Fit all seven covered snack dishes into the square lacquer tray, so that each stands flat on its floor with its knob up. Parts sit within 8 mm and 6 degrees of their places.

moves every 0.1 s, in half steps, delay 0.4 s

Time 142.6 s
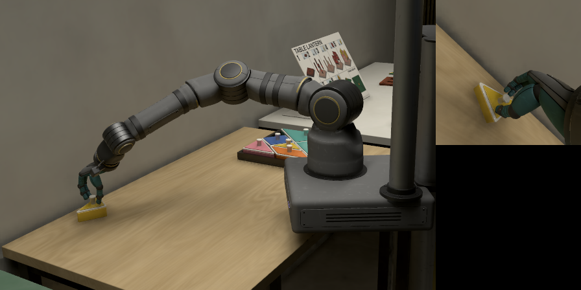C518 R412664641497600507422494562031t513518605i517561605m504562605e507592644

Rt500504500i500496500m500495500
Rt500504500i500496500m500495500
Rt500504500i500496500m500495500
Rt500504500i500496500m500495500
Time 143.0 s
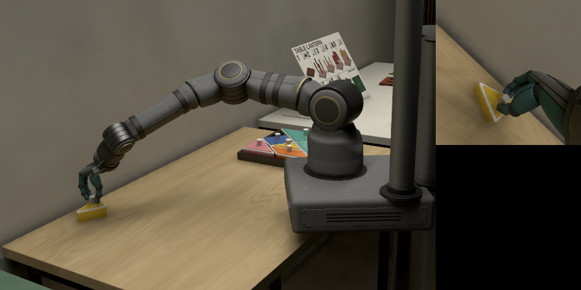C518 R412664641497600507422494562020t513524605i517556605m504556605e507592644

Ri500496500m500495500
Rt500499500i500495500m500495500
Rt500503499i500499500m500499500
R500500500t501508498i500497499m500499499
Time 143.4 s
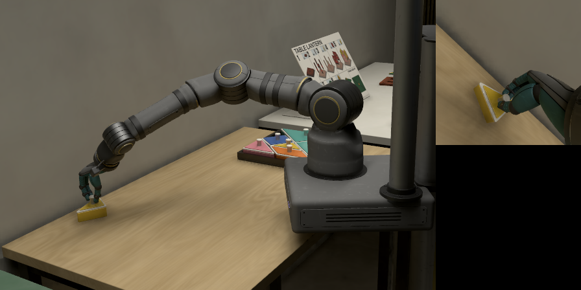C518 R412664641497600507422494562011t513527605i517552605m504550605e507592644

Rt501513496i500496498m500499498
Rt501513496i500494498m500497498
Ri500493497m500496498
Rt500509498i500494498
